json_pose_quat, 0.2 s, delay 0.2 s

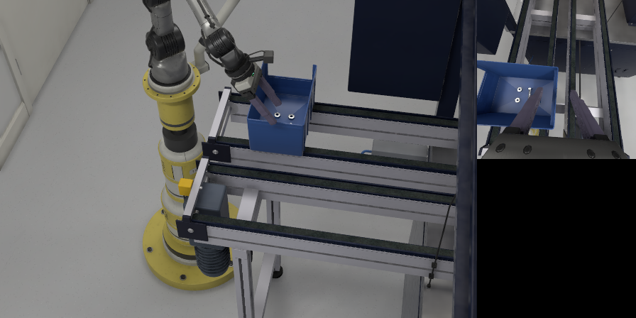R 450 70 1065, 38 37 -85, 70 -71 0, 56. Camera 1560 -673 2410, -57 33 -75, 54 84 -5
{"arm": {"position": [0.450, 0.070, 1.065], "rotation": [0.103, -0.890, -0.364, -0.253], "gripper": 0.056}}

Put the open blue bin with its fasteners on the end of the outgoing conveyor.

{"arm": {"position": [0.453, 0.074, 1.028], "rotation": [0.102, -0.890, -0.365, -0.253]}}
